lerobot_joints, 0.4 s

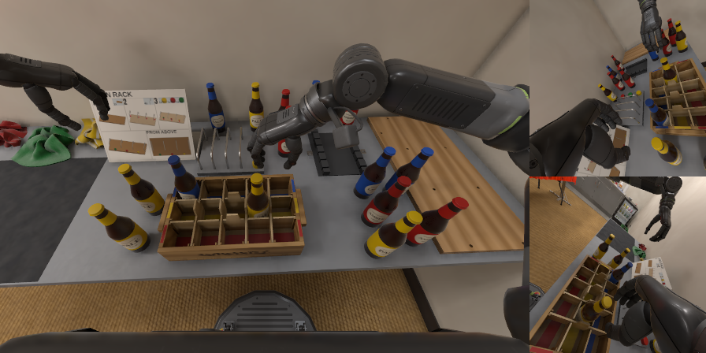R joints 93 40 -81 116 99 -59 -9, 372 -18 1082, 3 4 -100, 11 99 4, 42, tips 15 19 124, 21 76 126, 4 75 126, -13 76 122, -28 78 110. L joints 93 77 -72 91 118 -77 -39, 443 381 1144, 5 -7 -100, -57 82 -9, 40, tips 15 -19 125, 21 -74 125, 4 -74 126, -13 -75 122, -28 -76 110. Torso joints 336. Base. Head 0 52. Camera 74 3 1421, 61 0 -79, 0 -100 0
{"right_j1.pos": 92.7, "right_j2.pos": 40.1, "right_j3.pos": -81.4, "right_j4.pos": 115.9, "right_j5.pos": 99.4, "right_j6.pos": -59.0, "right_j7.pos": -8.8, "right_grip.pos": 44, "right_thumb_x.pos": 15.4, "right_thumb_y.pos": 18.7, "right_thumb_z.pos": 124.2, "right_index_x.pos": 20.9, "right_index_y.pos": 75.7, "right_index_z.pos": 125.7, "right_middle_x.pos": 3.9, "right_middle_y.pos": 75.4, "right_middle_z.pos": 125.6, "right_ring_x.pos": -12.6, "right_ring_y.pos": 76.1, "right_ring_z.pos": 121.8, "right_little_x.pos": -27.9, "right_little_y.pos": 77.8, "right_little_z.pos": 109.7, "left_j1.pos": 92.7, "left_j2.pos": 77.1, "left_j3.pos": -71.8, "left_j4.pos": 91.3, "left_j5.pos": 117.7, "left_j6.pos": -77.4, "left_j7.pos": -39.0, "left_grip.pos": 42, "left_thumb_x.pos": 15.2, "left_thumb_y.pos": -19.2, "left_thumb_z.pos": 124.5, "left_index_x.pos": 21.2, "left_index_y.pos": -74.4, "left_index_z.pos": 125.5, "left_middle_x.pos": 4.0, "left_middle_y.pos": -74.0, "left_middle_z.pos": 125.6, "left_ring_x.pos": -12.6, "left_ring_y.pos": -74.5, "left_ring_z.pos": 121.6, "left_little_x.pos": -27.8, "left_little_y.pos": -76.2, "left_little_z.pos": 109.5, "t1.pos": 336.4, "forward.pos": 0.0, "left.pos": 0.0, "turn_left.pos": 0.0, "pan.pos": 0.0, "tilt.pos": 51.5}

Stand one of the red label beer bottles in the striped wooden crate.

{"right_j1.pos": 95.0, "right_j2.pos": 55.5, "right_j3.pos": -80.8, "right_j4.pos": 120.5, "right_j5.pos": 104.0, "right_j6.pos": -62.7, "right_j7.pos": -9.8, "right_grip.pos": 44, "right_thumb_x.pos": 15.5, "right_thumb_y.pos": 18.7, "right_thumb_z.pos": 124.2, "right_index_x.pos": 20.9, "right_index_y.pos": 75.7, "right_index_z.pos": 125.7, "right_middle_x.pos": 4.0, "right_middle_y.pos": 74.5, "right_middle_z.pos": 125.6, "right_ring_x.pos": -12.5, "right_ring_y.pos": 76.4, "right_ring_z.pos": 121.5, "right_little_x.pos": -27.9, "right_little_y.pos": 78.0, "right_little_z.pos": 109.7, "left_j1.pos": 93.3, "left_j2.pos": 77.0, "left_j3.pos": -71.5, "left_j4.pos": 91.0, "left_j5.pos": 117.7, "left_j6.pos": -78.1, "left_j7.pos": -38.8, "left_grip.pos": 42, "left_thumb_x.pos": 15.5, "left_thumb_y.pos": -19.6, "left_thumb_z.pos": 124.5, "left_index_x.pos": 21.2, "left_index_y.pos": -74.4, "left_index_z.pos": 125.4, "left_middle_x.pos": 4.0, "left_middle_y.pos": -74.0, "left_middle_z.pos": 125.5, "left_ring_x.pos": -12.6, "left_ring_y.pos": -74.6, "left_ring_z.pos": 121.6, "left_little_x.pos": -27.8, "left_little_y.pos": -75.6, "left_little_z.pos": 109.5, "t1.pos": 331.8, "forward.pos": 0.0, "left.pos": 0.0, "turn_left.pos": 0.0, "pan.pos": -0.1, "tilt.pos": 51.6}
